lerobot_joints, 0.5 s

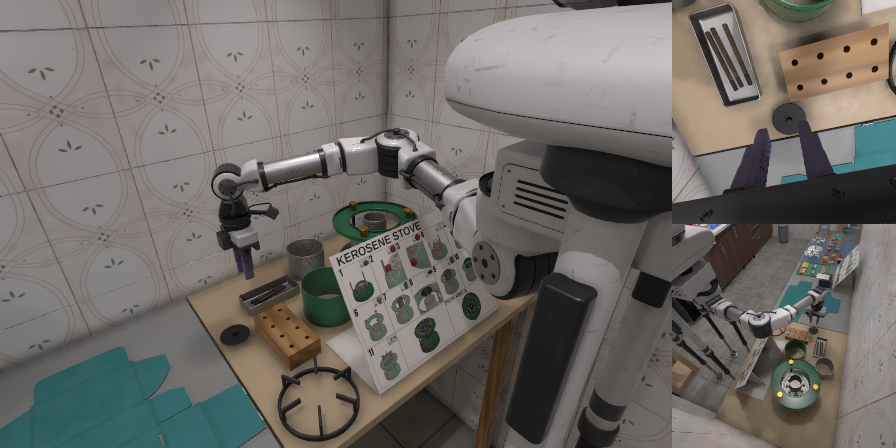R joints 22 99 -97 88 -80 84 -25, 766 212 177, 0 0 -100, -100 -1 0, 30. Torso joints 658. Base. Camera 21 462 671, 73 -51 -45, -59 -80 -5
{"j1.pos": 21.7, "j2.pos": 99.2, "j3.pos": -96.5, "j4.pos": 87.9, "j5.pos": -80.5, "j6.pos": 84.0, "j7.pos": -25.4, "grip.pos": 27, "t1.pos": 658.4, "forward.pos": 0.0, "left.pos": 0.0, "turn_left.pos": 0.0}

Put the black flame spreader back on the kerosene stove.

{"j1.pos": 12.8, "j2.pos": 93.8, "j3.pos": -101.1, "j4.pos": 81.3, "j5.pos": -84.7, "j6.pos": 79.7, "j7.pos": -22.8, "grip.pos": 27, "t1.pos": 658.4, "forward.pos": 0.0, "left.pos": 0.0, "turn_left.pos": 0.0}
